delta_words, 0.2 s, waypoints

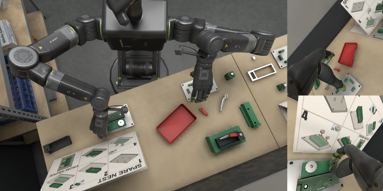R -181 955 64, 0 100 1, -24 1 -97, 21, tips 16 28 124, 24 63 125, 6 64 125, -10 43 56, -22 42 50. L 212 805 231, 0 100 0, 0 0 100, 96, tips 15 12 123, 21 -106 124, 4 -106 125, -13 -107 122, -28 -104 102. Base. Camera 1009, 0 97 23, 100 0 0

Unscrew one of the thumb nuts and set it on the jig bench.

R left 1 ccw 19 close 15t500518495i498492497m500491496r500499500l501499500 L right 0 B500500500
